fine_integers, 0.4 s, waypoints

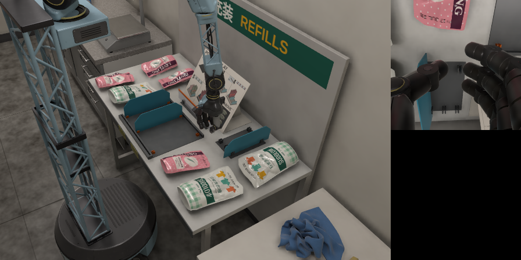R 471 -401 176, 0 7 -100, 10 99 7, 20, tips 0 -23 176, 30 20 178, 0 20 178, -30 21 178. Camera -361 -1431 1301, 44 61 -66, 81 -59 0
47105,-40131,17582,-1521,-31317,-1144,1996,0,-2304,17573,3034,2048,17794,0,2021,17791,-3034,2053,17842

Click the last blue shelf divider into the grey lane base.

56714,-47535,16418,-1505,-31338,-927,1990,0,-2338,17533,3034,2089,17796,0,2029,17786,-3034,2061,17837
